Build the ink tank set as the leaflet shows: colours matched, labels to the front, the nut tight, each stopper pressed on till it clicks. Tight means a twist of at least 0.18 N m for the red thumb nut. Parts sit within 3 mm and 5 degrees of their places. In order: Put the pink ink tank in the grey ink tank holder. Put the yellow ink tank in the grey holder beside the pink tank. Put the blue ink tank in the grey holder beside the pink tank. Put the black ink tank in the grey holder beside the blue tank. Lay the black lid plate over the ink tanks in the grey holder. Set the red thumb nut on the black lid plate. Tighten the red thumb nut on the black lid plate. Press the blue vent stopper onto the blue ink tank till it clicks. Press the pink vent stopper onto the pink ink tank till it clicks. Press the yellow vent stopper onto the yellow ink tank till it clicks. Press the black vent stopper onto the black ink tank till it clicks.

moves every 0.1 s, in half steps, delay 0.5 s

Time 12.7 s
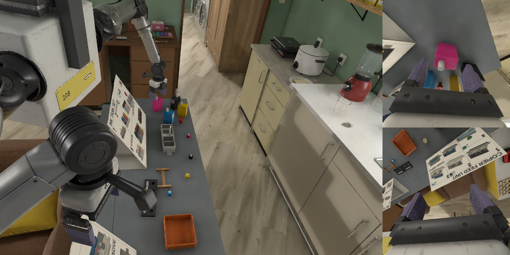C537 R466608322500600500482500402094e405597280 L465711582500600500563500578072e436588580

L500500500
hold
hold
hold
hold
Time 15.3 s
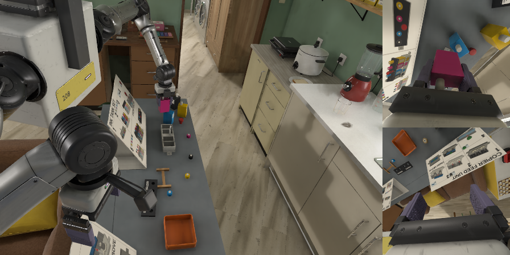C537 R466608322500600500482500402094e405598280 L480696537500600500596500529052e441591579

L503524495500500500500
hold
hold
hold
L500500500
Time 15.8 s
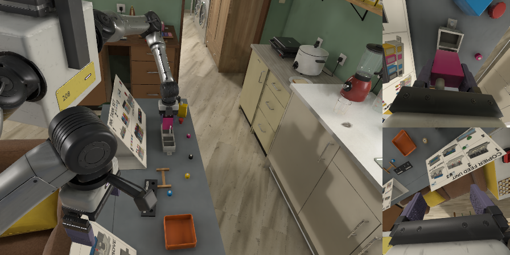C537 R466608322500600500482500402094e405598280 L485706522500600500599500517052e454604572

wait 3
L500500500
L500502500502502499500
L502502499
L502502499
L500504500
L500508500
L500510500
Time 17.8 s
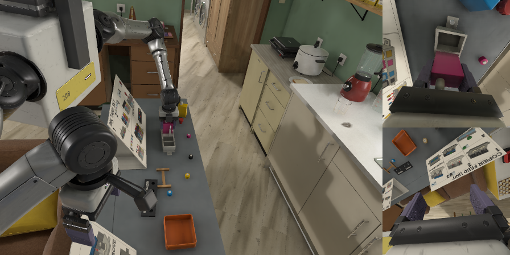C537 R466608322500600500482500402094e405597280 L485713521500600501599500516052e456608570

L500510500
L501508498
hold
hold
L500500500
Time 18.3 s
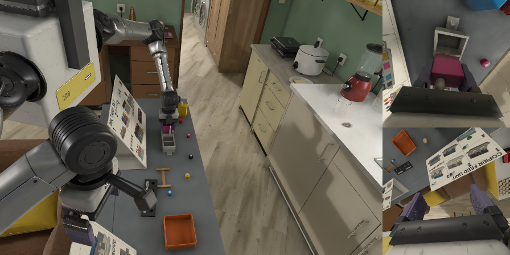C537 R466608322500600500482500402094e405597280 L485716521500600501599500516052e457610569

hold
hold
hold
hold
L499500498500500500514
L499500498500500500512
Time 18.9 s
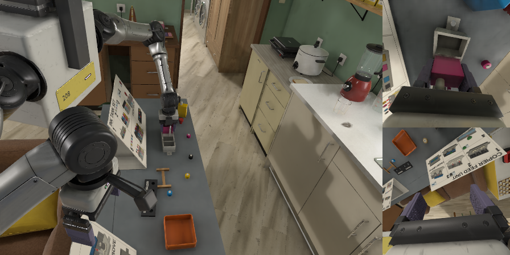C537 R466608322500600500482500402094e405598280 L485717521500600501599500516052e457611569

hold
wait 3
L501488502
L502466501
L503444503500500500508
L504436507
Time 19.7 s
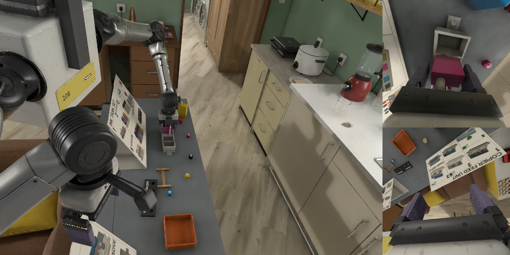C537 R466608322500600500482500402094e405597280 L485717521500600501599500516064e457611569

L506438519
L510450533500504500500
L514462546500508500500
L518476561500510500500
L521490577501514502500
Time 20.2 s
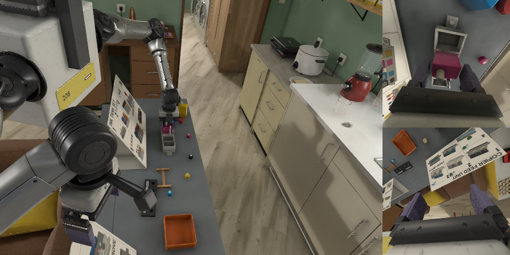C537 R466608322500600500483500402094e405597280 L485709522500600501599500516064e454604572

L527500592501520502500
L535506604500524500500
L539508611500524500500
L541510609500522500500
L538512601499518498500
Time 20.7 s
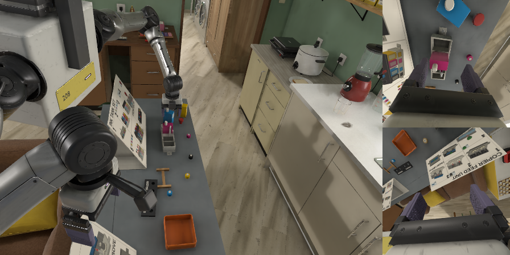C537 R466608322500600500482500402094e405597280 L489698534500600501599500510072e447595576

L531518583500514500500
L521520556500508500500
L512518532
L503510516
hold
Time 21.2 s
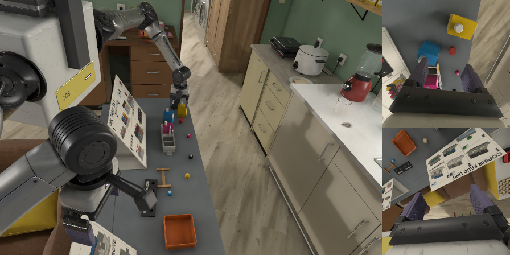C537 R466608322500600500482500402094e405597280 L500701564500600500599500489072e446594577

L500500500
L501500502
hold
hold
hold
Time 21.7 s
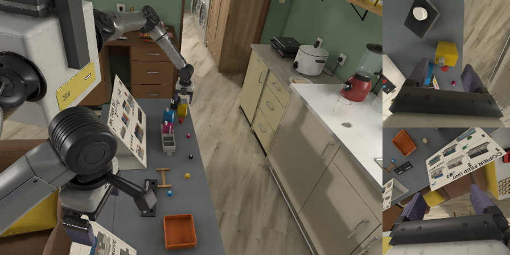C537 R466608322500600500483500402094e405597280 L502704573500600500599500485072e448597576

L498520501
L498540501
L496556501e526530484
L499558502
L501548502
L498536499
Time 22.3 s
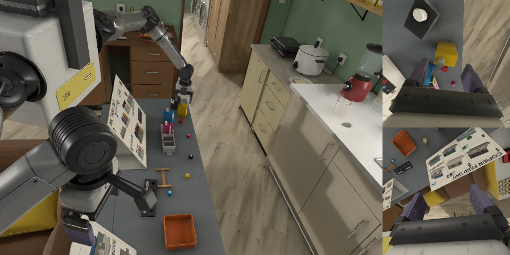C537 R466608322500600500483500402094e405597280 L503704573500600500599500485072e449598575

L500516500
L500504500
hold
L498500501500500500469
L500500500
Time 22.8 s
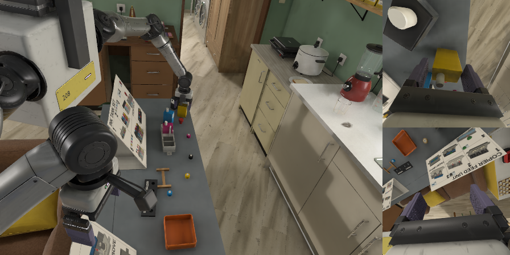C537 R466608322500600500482500402094e405597280 L502719573500600500599500485072e454606571

hold
hold
hold
hold
hold
hold
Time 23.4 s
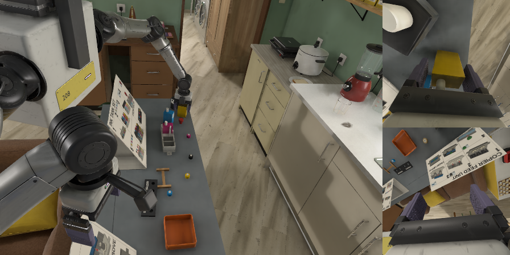C537 R466608322500600500482500402094e405597280 L502719573500600500599500485071e455606571

L500496500
L500472500
L498444501
L498422501
L498414494
L494420481500496500500
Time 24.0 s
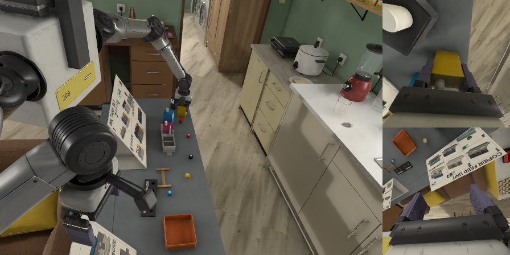C537 R466608322500600500482500402094e405597280 L502719573500600500599500485052e455606571

L485432465500492500500
L475450445498488501500
L469462430499484502500
L463474417498478501500
L459486410500476500500
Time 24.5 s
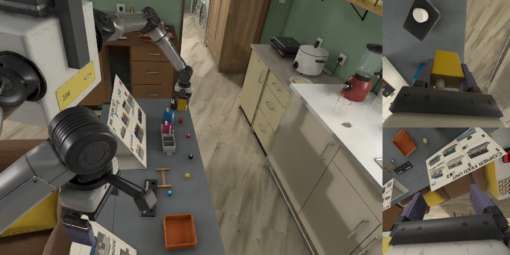C537 R466608322500600500482500402094e405597280 L501702572500600501599500486052e446594577

L458500408500476500500
L464508408498478501500
L468520420498484501500
L470534436500488500500
L476548455
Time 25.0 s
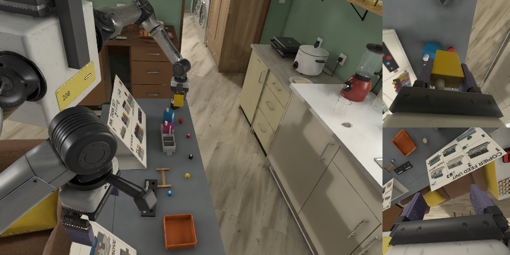C537 R466608322500600500482500402094e405597280 L494691555500600500600500501052e440588579

L485558471
L492556486
L496548495e525528486
L500528500
L502508501500500500500
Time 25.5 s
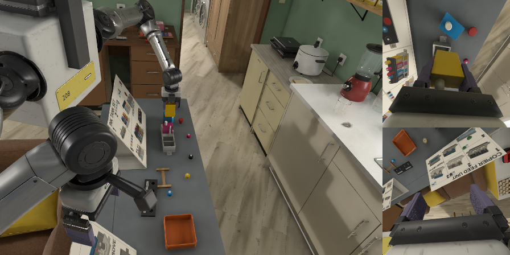C537 R466608322500600500482500402094e405597280 L484696534500600500599500516052e445594577

L498500501
L500500500
hold
hold
L500500500
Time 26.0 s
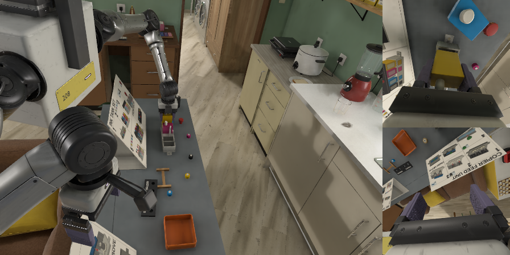C537 R466608322500600500483500402094e405597280 L483708531500600500599500516052e450600574

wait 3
L501500502
L503500503
L502502501
L502506499502500499500
L502510499
L500512500
L500510500
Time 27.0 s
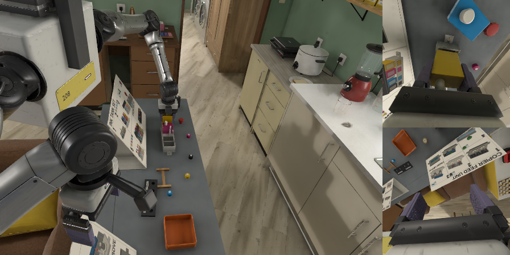C537 R466608322500600500482500402094e405597280 L483708531500600500599500516052e450601574

L500510500
L501510502
L501510502
L500510500
L500512500
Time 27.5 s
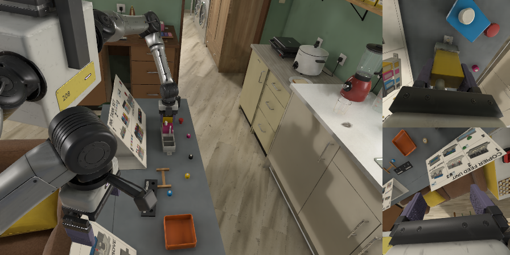C537 R466608322500600500482500402094e405597280 L483711532500600501599500516052e451603574

L500512500
L500510500
L501510502
L501510502
L501510502
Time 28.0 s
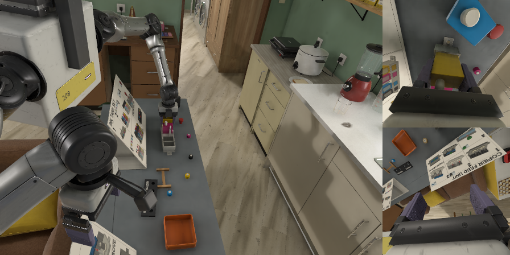C537 R466608322500600500482500402094e405597280 L483714532500600501599500517052e452604573

L501512502
hold
L500506500
hold
hold
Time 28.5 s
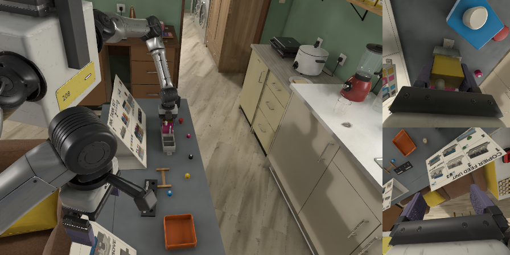C537 R466608322500600500482500402094e405597280 L483717532500600501599500517052e453606572

L500500500500500500500
hold
hold
hold
L500500500500500500515
L500500500500500500512
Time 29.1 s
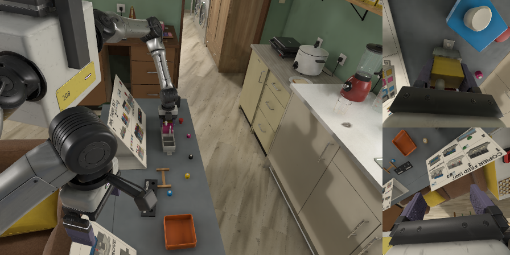C537 R466608322500600500483500402094e405597280 L483718532500600500599500517052e453607572

hold
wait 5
L499498498
L499474498
L502446499502500499508
L502426508500504500500
